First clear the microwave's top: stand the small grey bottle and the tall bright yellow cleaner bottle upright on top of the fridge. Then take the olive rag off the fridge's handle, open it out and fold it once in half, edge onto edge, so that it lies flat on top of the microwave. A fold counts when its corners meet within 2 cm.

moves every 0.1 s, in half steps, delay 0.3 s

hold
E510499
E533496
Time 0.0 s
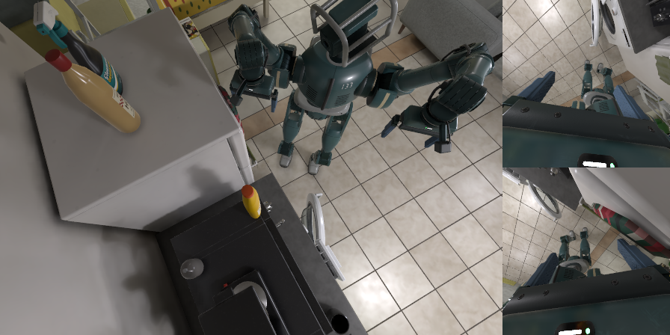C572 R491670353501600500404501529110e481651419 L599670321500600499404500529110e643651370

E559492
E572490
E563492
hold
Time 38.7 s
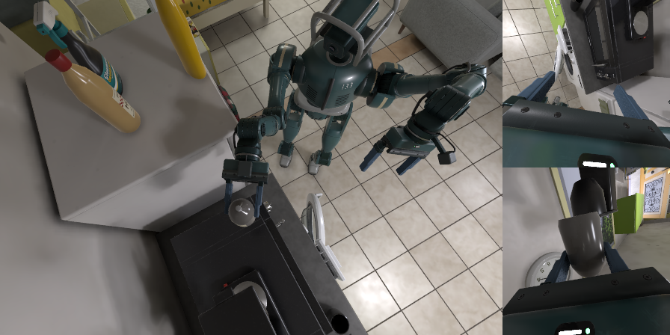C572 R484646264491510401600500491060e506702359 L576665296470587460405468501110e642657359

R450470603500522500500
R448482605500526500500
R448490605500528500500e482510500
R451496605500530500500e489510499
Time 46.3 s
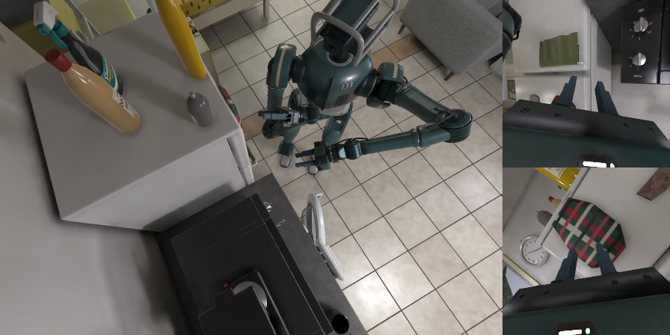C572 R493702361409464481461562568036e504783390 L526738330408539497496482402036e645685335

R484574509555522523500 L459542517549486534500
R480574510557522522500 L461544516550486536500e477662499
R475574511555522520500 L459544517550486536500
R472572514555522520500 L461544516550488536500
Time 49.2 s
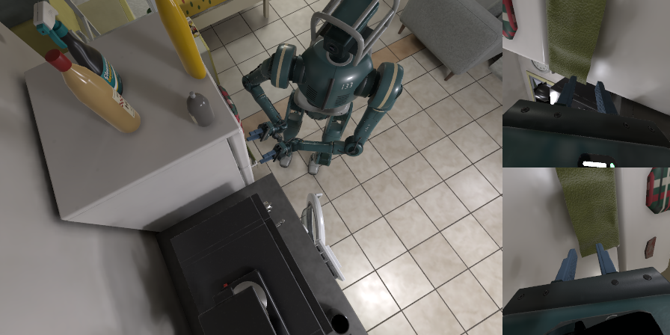C572 R475782378421460454535408520036e478782463 L491782347423461449468592479036e606786364

hold
R495500497 L495496497
R485498492 L485492492
R475496487501502501500 L479488489
R471494486 L475488487
R471494486 L475488487
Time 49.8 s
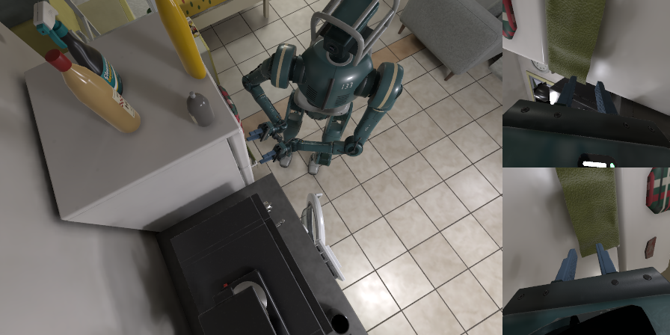C572 R474782378421460454535408520036e478782463 L491782347423461449468592479036e605786364

R474492486 L475486487
R474490486 L477486486
R478488487 L478486487
R485492492 L484490491500498500500
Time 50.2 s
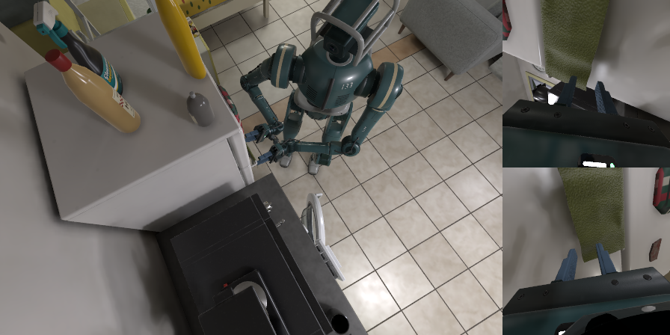C572 R468781375421459455535409520036e475781462 L486779344423461449467592479036e601784364

hold
hold
R500500500500500500464 L501502501500500500464
hold
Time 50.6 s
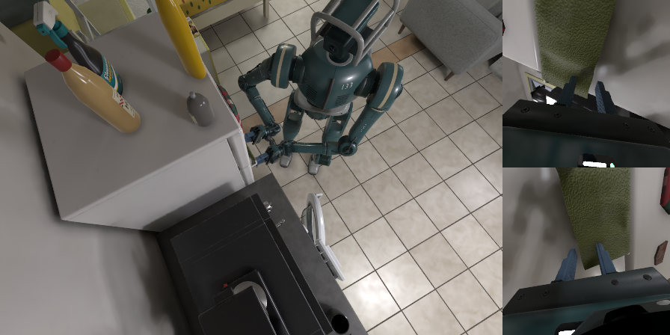C572 R464779373420460455535409520036e472780461 L481777342424461449468592478036e596782363

hold
L500500500
hold
hold
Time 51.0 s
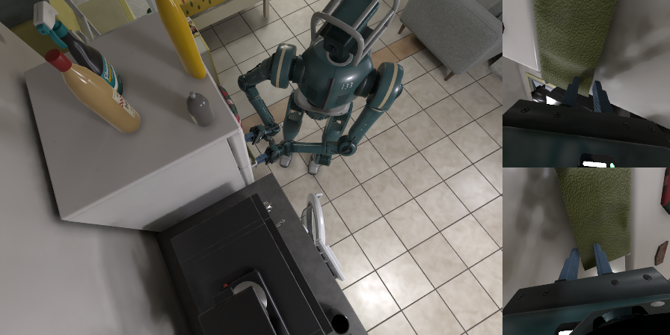C572 R464779372420460455535409520024e472780461 L481777342424461448468592478022e596782363

hold
hold
hold
hold
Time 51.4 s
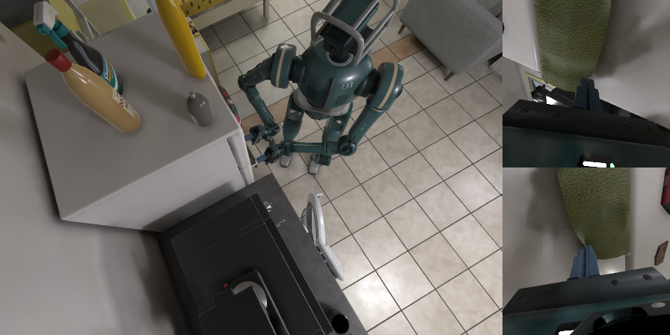C572 R464779372420460455535409520002e472780461 L481777342424461448468592478002e596782363

hold
hold
hold
hold
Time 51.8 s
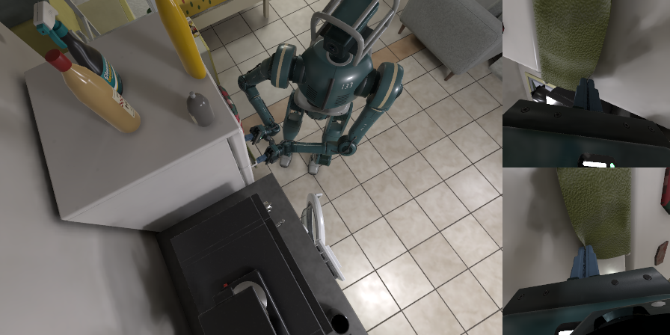C572 R464779372420460455535409520002e472780461 L481777342424461448468592478002e596782363

hold
hold
hold
hold
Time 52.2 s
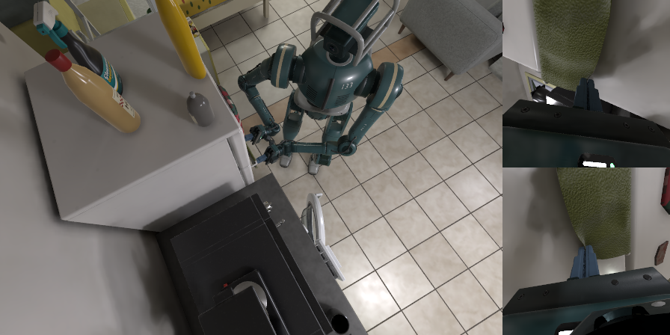C572 R464779372420460455535409520002e472780461 L481777342424461448468592478002e596782363

hold
R508482501499506501500 L507482499500508500500
R520462501498512504500 L517462501500516500500
R532440503497518505500 L528440499500524500500
R537426505497524505500 L533426501501530499500
R537418505497526505500 L531416499499530499500
R535416504497526505500e560538468 L526414499500526500500e546460443
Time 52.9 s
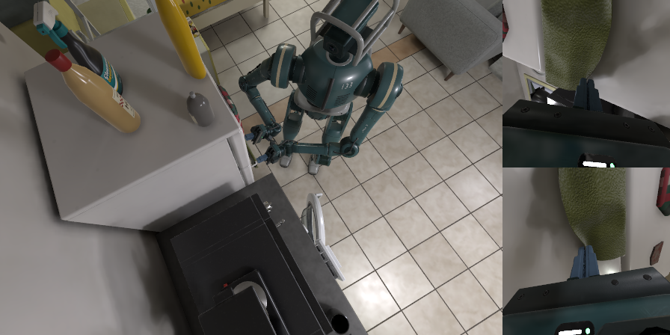C572 R466775373419458458537409519002e474781460 L483773342421461453467592480002e600781360

R531414505498526507500e562536464 L520412498500524500500
R525412504498524507500 L517410498500522500500
R521414503500522506500 L513414497500520500500
R518414503498522504500 L507412496500516503500
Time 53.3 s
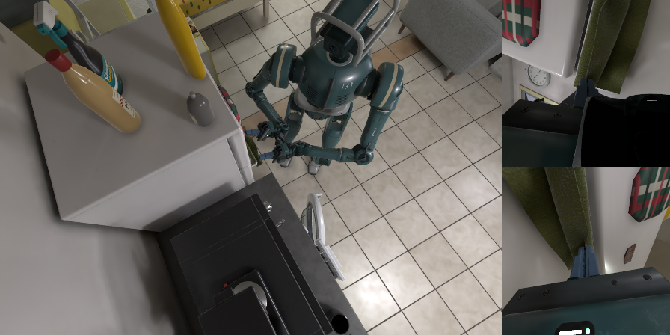C572 R473759373415455474543411513002e484789454 L489757342412462469465593487002e612775348

R514412504498522504500 L503408497500514503500e502446460
R510410502498522504500 L499408496501512501500e497436457
R506412500500520503500 L495410494500508500500e491436463
R503412497500520503500e520498410 L493410493499506501500e486432467
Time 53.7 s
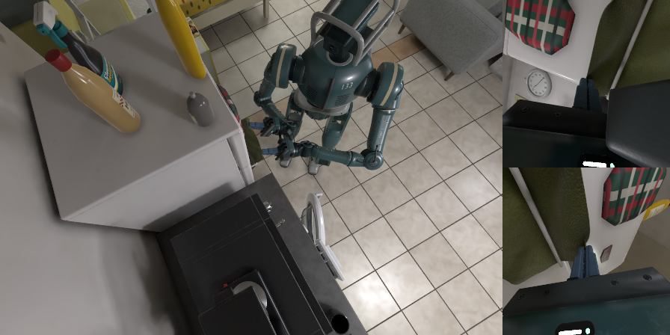C572 R478740373413452489547412506002e494794442 L492738341409462483463593493002e616766339

R502414493501516501500e518490406 L492412488500504503500e486428469
R504418480501510499500e524482404 L494418476
R513430454500500494500e536476399 L509430450500496500500
R524446428501490492500 L526446424500492497500
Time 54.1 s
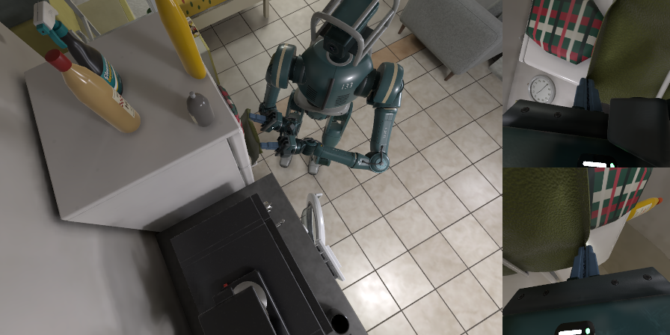C572 R480721373413451502549413499002e501796424 L491718341408462489462592495002e614752331

R529456412501482489500e545462409 L534454409502490496500
R528460408502478487500e533456417 L532458407502490493500
R525462408502478487500e534452421 L531462408502488493500
R524464407501480486500e535450428 L531464408502486493500
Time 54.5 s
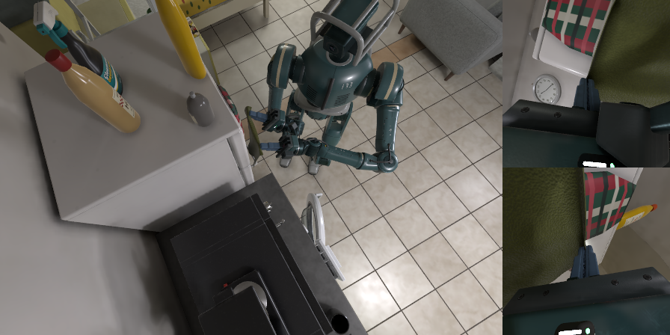C572 R482706364411454503546411499002e508790402 L493703331408462487462592494002e616738326

R523466405502478485500e513440430 L530466407502486493500
R523466402502478485500e497432430 L528464405502484493500
R520470402504478483500e490432437 L526468405503482492500
R519472401504476483500e489428440 L527468404503480492500
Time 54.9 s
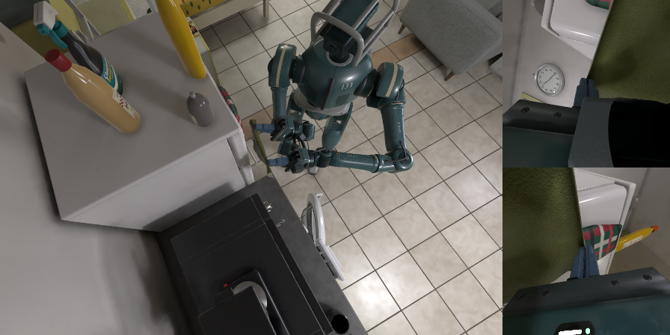C572 R487698347408462491538408504002e516780385 L498696314408466481467594493002e624728324

R516474400507476483500e496432450 L524472407505480490500
R513476397507476483500e498430456 L521474404503478489500
R509480399508476482500e499432463 L517478405505476488500
R506484396508476482500e498430467 L516482403508474488500
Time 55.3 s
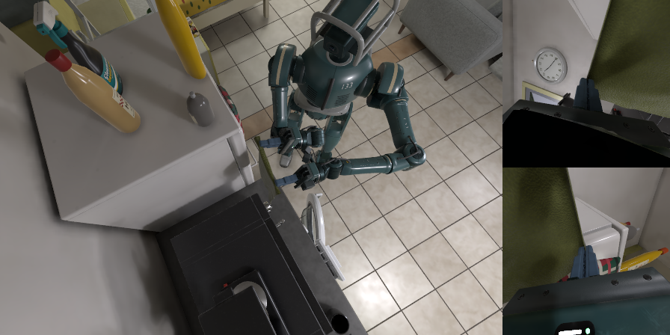C572 R493690324407474474525403507002e515765371 L505687291409472468474596491002e628716323

R502488394510476481500e493430471 L514486402508470488500
R500492398510476481500e486430475 L510492406509470486500
R498498419508480485500e487446482 L506496425508474488500
R494500442505484488500e488462489 L503494446506480492500
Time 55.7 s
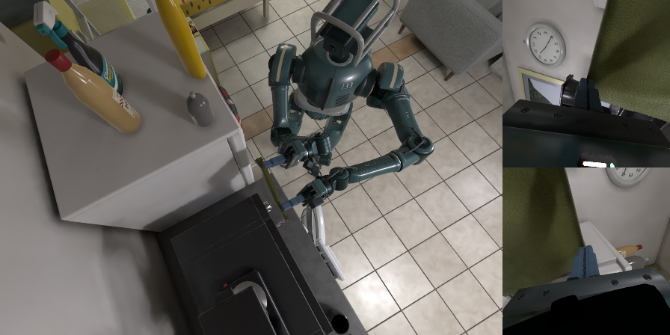C572 R496685302410487458512401505002e515750363 L509683271414481452483598491002e625701325

R495504470503492492500e492482497 L502498475504488496500
L501500492
hold
hold
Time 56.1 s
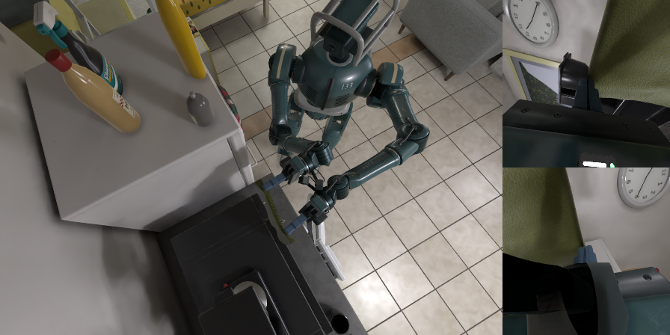C572 R496683285416499445501400500002e513738358 L510681254424490436493600494002e616689330

R497502500
hold
R497502500
hold
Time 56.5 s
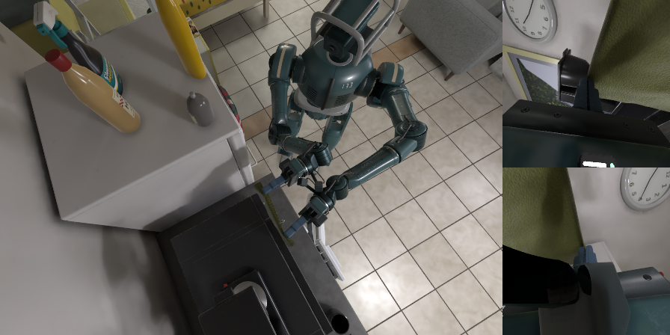C572 R496683284417501444500400500002e512737358 L510681253425491435493600495002e614687331

hold
hold
hold
hold
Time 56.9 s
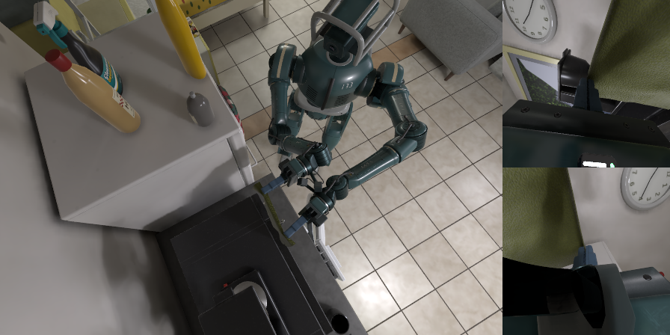C572 R495684284417501444500400500002e512737358 L510681253425491435493600495002e614687331

hold
hold
hold
hold
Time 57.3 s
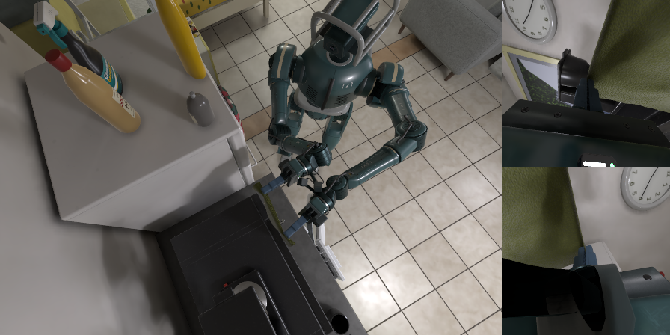C572 R495684284417501445500400500002e512737358 L510681253425491435493600495002e614687331

hold
hold
hold
hold
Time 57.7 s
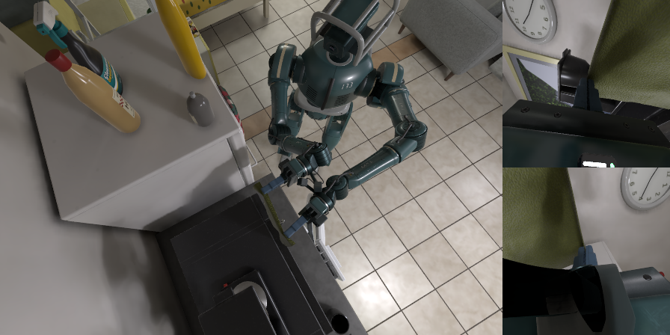C572 R495684284417501445500400500002e512737358 L510681253425491435493600495002e614687331

hold
hold
hold
hold
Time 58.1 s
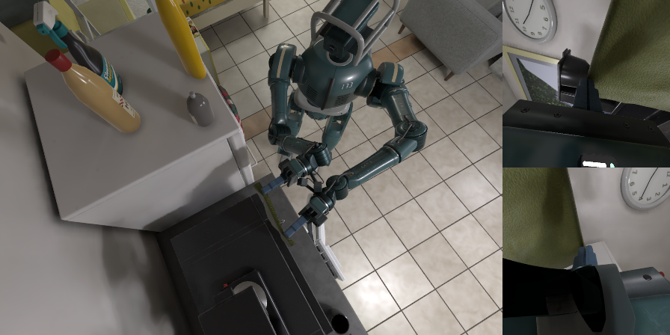C572 R495684284417501445500400500002e512737358 L510681253425491435493600495002e614687331

hold
hold
hold
hold
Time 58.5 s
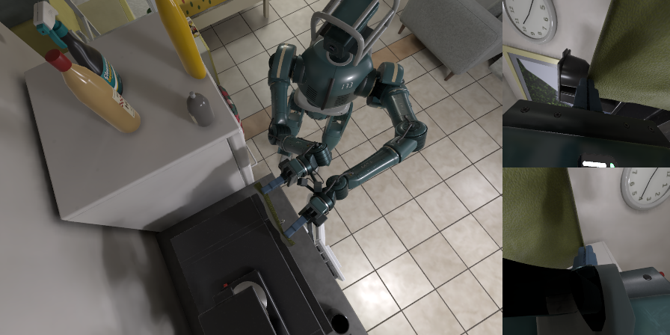C572 R495684284417501444500400500002e512737358 L510681253425491435493600495002e614687331

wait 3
R486510494 L491512492499500499500
R472522487501498499500 L478526485
R463532482 L467536478
R461536481502500496500 L463540477503498497500
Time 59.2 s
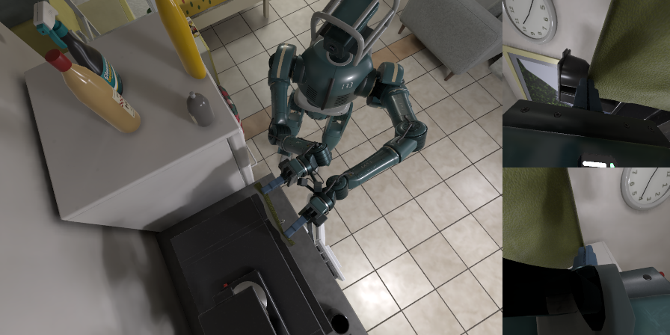C572 R495684284417500444500400500002e512737358 L510681253425491435493600494002e614687331

R464538481 L464540478
R466538482503500495500 L466538477503498495500
R464542481505500493500 L466542477505500493500
R466542482506500492500 L469542480507500493500
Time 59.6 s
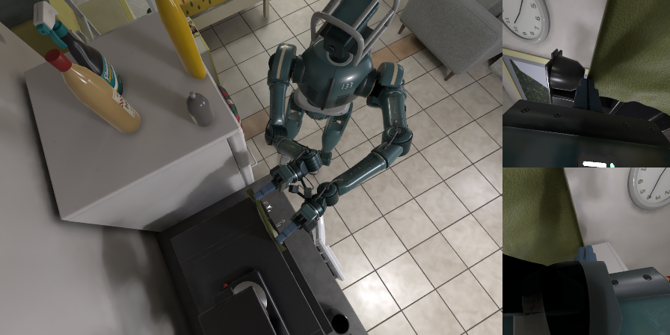C572 R488690280417503444498400499002e509740359 L503688249425493435495600495002e607694330

R468544483506500492500 L473546481507498493500
R470544484508498491500 L477544483506498492500
R467548484508498491500 L481548488508498491500
R471548486508500488500 L488546492508498491500
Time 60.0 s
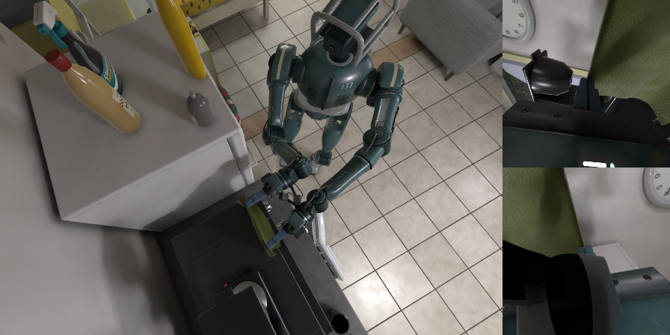C572 R481699276418508444493400495002e506743360 L496698245424499435499600499002e594701332

R478552487508500488500 L495548497509500489500e456542520
R489554494508498488500 L499550499509500489500
R504552504509498489500 L504548502509500489500
R522546513508500491500 L510548502508498491500
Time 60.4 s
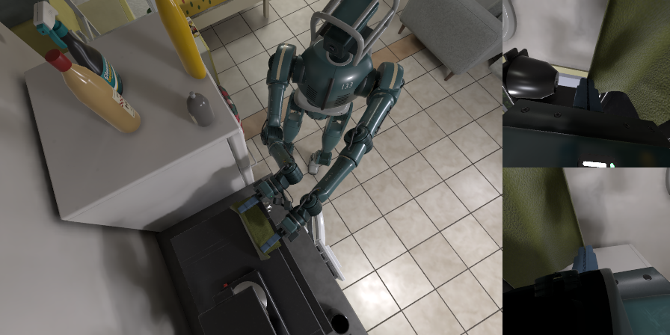C572 R475709273419518444485402490002e504745361 L492708243425507434506600504002e582708337

R537540518506500492500 L522538507507498493500
R540534524506500492500 L528536513507500493500
R541532525506500492500 L534530518506500492500
R540530524505500493500 L537528521505500493500
